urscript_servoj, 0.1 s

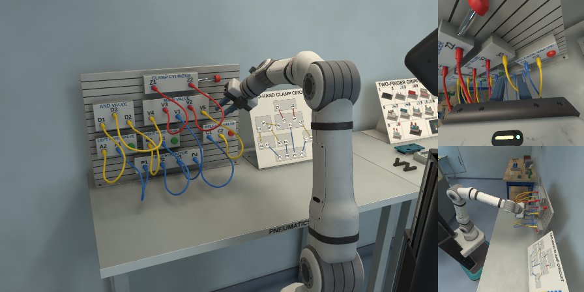R joints 64 8 94 47 48 -18, 421 -478 270, 73 -27 -63, -68 -44 -59, 27. Torso joints 341. Base. Camera 149 679 606, 22 -90 -37, -97 -24 0
servoj([1.1253, 0.1388, 1.6406, 0.8177, 0.8303, -0.3121])
rq_move(193)
set_torso([0.341])
set_base([0.000, 0.000, 0.0000])

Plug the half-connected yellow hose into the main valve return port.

servoj([1.1064, -0.0260, 1.8089, 0.6495, 0.7627, -0.2313])
